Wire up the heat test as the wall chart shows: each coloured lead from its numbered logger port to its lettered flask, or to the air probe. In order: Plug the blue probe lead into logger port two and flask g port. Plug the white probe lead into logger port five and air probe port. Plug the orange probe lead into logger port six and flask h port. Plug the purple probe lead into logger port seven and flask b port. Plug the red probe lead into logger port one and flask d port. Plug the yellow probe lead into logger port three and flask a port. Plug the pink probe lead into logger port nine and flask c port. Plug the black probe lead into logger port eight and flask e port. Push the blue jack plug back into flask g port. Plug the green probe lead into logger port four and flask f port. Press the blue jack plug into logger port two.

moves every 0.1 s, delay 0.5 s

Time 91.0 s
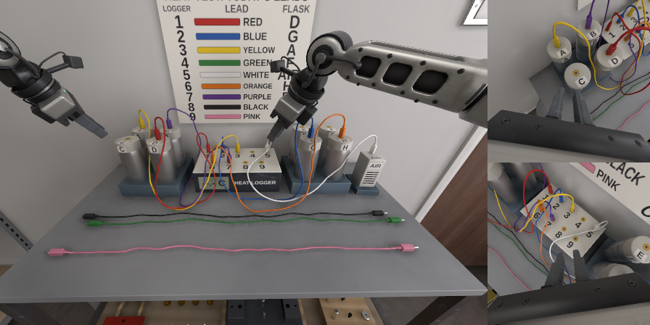C531 R517547361469587539558485580018e588514294 L405545362523585547570519431018e383522269 E497531

R538510468493493486500e517498484 L493516471491508514500e495498490
R540514471493493486500e518501483 L494517472491508514500
R541516473493493486500e517505484 L496516472492508514500
R542519477493493486500e516508485 L496516471491508515500
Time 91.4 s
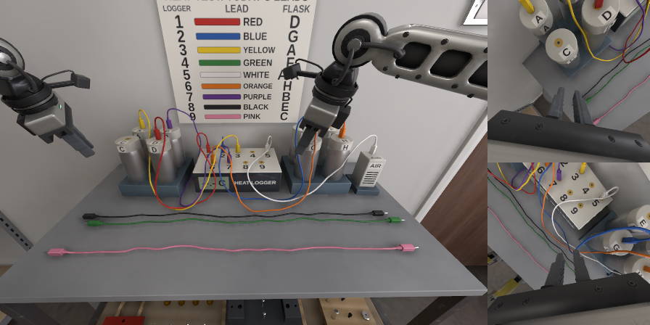C531 R533548342486595527544482588018e597511288 L403553348506595532555523420018e380522265 E497531

R542520481493493486500e516509485 L494517471491507515500
R543522484494493485500e514510486 L494519473491507514500
R543524486494494485500e513512487 L493520474491507514500
R542526487493494486500e513511486 L493522475491508514500
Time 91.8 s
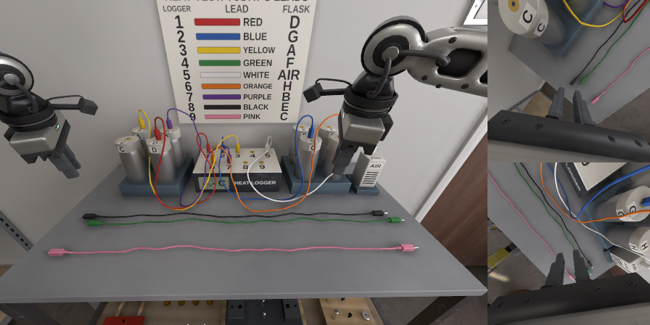C531 R547551330502598519533482593018e605511280 L400559337491597521542523412018e378522261 E497531

R541529487493493486500e512514487 L494523476492508514500
R537531488494493486500e510514489 L494525478492507514500
R532533489494493486500 L495525481491507514500
R524532492494493486500 L496524488491507514500
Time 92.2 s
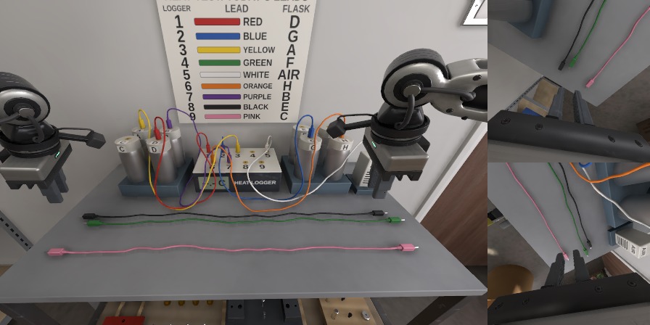C531 R568561320524597510518486597018e612515274 L398567323469595510525518405018e376523258 E497531

R517530495495494487500 L497522493492507513500
R510523498496496491500 L498517497495505509500
R504516499498497495500 L498512499497503506500
R501508500 L499506500
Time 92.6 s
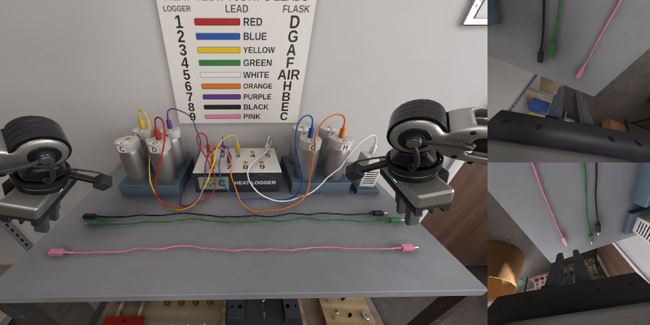C531 R585574315543590504506493600018e617521268 L395577313450587503511510401018e375525256 E497531

R500503500500500499500
hold
hold
L500500500
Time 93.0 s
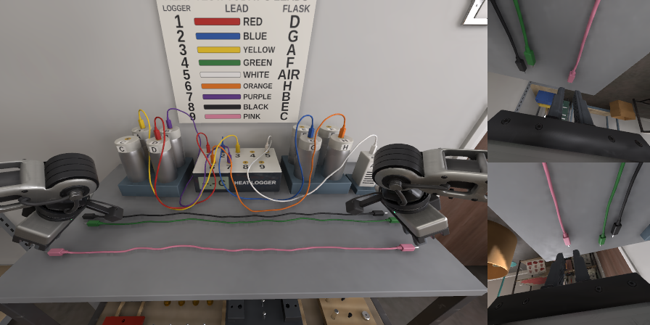C531 R591585313556583502497500600018e617525269 L394586310437577500501501400018e377528261 E497531

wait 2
R499507501 L501507500499499500500
R498514502500501501500 L502514500
R499516502 L502516500
R500514501 L501514500
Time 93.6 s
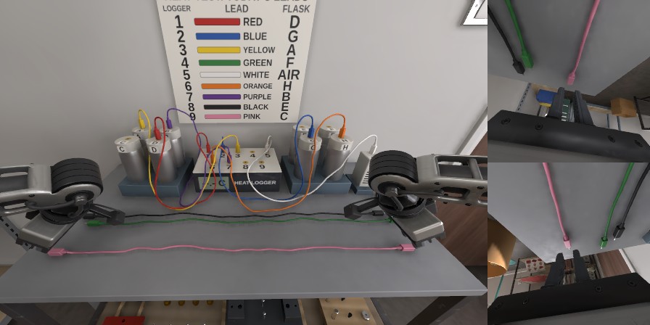C531 R591587313558582502496500600018e617526271 L394587310436577500501500400018e378528262 E497531

R500509500 L501509500
R500504500 L500505501
R500501500
hold
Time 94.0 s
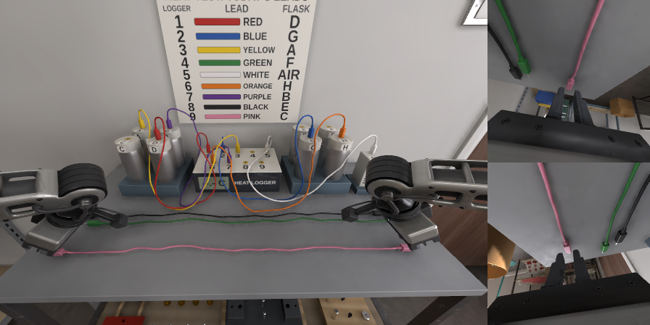C531 R591591314557582501497500600018e616527271 L394591310436576499501500400018e378529263 E497531

R500500500500500500482 L500500500500500500482
hold
hold
hold
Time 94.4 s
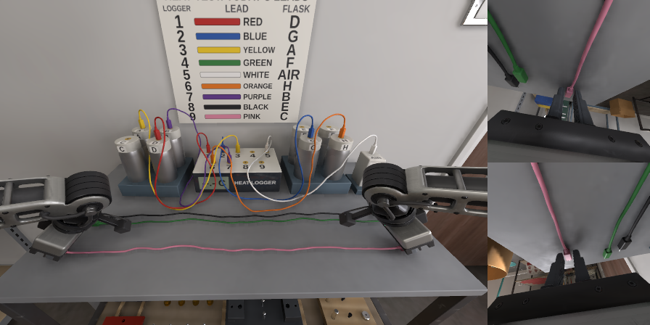C531 R591594314557582502497500600018e616528272 L394594310436576499501500400018e379531264 E497531

hold
hold
R500499500 L501499500
R497492500501501501500 L502495500501499499500
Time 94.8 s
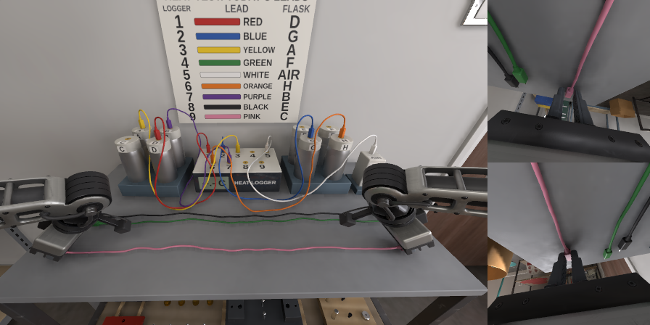C531 R591594314557582502497500600011e616528272 L394594310436576499502500400018e379531264 E497531

R493484500502502503500 L503490501502498497500
R487474501503504507500 L504483502503497493500
R481466502505506510500e501485495 L506477504505495489500
R474460504507507512500e500485497 L507473508507493487500
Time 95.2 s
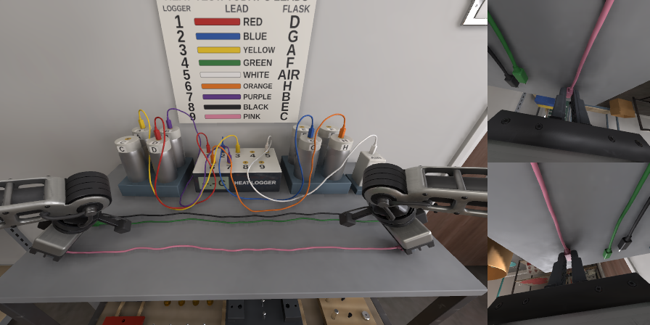C531 R591594314557582502497500600011e616528272 L394594310436576499502500400011e379531264 E497531

R468459505507508513500e497484501 L508471513507492487500
R463460504507508514500 L508471517507493486500
R459462503508508514500 L507473518508493486500
R457465502508508514500 L507474519508493486500
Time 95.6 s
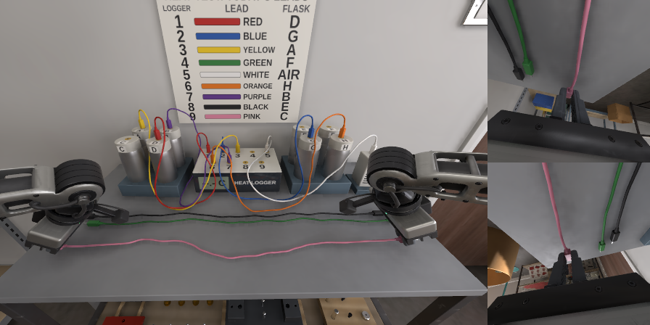C531 R588587314553585502500497600011e616526271 L395590311440580499504502400011e378530263 E497531

R457468504507508514500 L507475521508493486500
R458469508507508514500 L507476522508493486500
R459470513508508514500 L505477522508492486500e502491501
R460471519508508515500 L505478522507492486500
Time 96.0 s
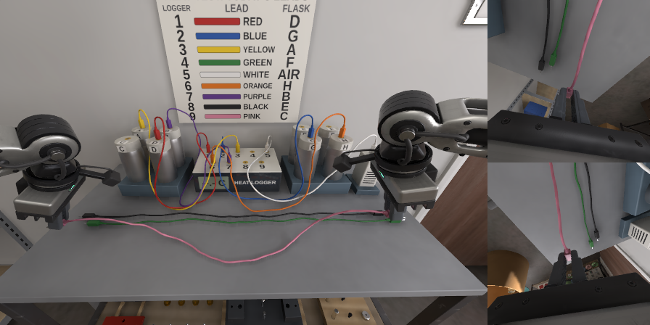C531 R572568316534594508515486598011e615519271 L399576317459591503517511402011e376526259 E497531

R461473525508508515500 L505479523507493486500
R464476531508508514500e482489513 L505480523508493487500
R467480535508508514500e483491512 L505480523508493487500
R470483539508508514500 L505480524508493486500
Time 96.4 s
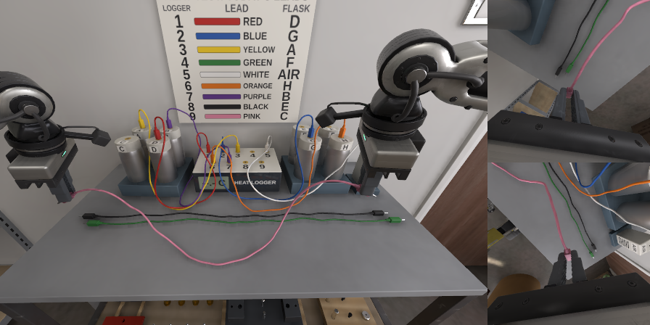C531 R556555317518597515528481594011e610513276 L402567325476597510530517406011e377524259 E497531

R473486542508508514500 L504480524508493486500
R476488545509508514500 L503481524508493486500
R478489547509508514500 L503481523508493486500
R480492547509508514500 L504482523508492486500
